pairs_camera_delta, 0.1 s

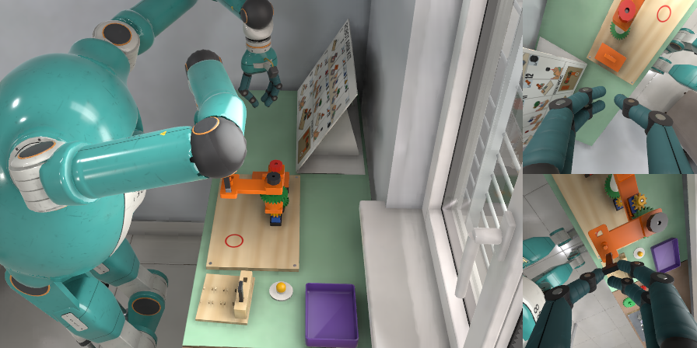R -83 -17 1329, 12 80 59, 90 16 -40, 9, tips 0 -16 145, 12 18 147, -12 3 143. L -2 -185 1537, 3 77 64, -91 29 -30, 11, tips 0 15 145, 12 -14 147, -12 -14 147. Base. Camera 1114, -3 -76 -65

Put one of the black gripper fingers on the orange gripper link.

R: position x=+4 y=+11 z=+4 rotation rx=+3.4 ry=-1.6 rz=+1.8 grip=-9 thumb thumb_x=+0 thumb_y=+10 thumb_z=-4 index index_x=+0 index_y=-19 index_z=-8 middle middle_x=+0 middle_y=+0 middle_z=+0 | L: position x=+0 y=+0 z=+0 grip=+1 thumb thumb_x=+0 thumb_y=+1 thumb_z=+1 index index_x=+0 index_y=+0 index_z=+0 middle middle_x=+0 middle_y=+0 middle_z=+0 | base forward=+0 left=+0 turn_left=+0.0
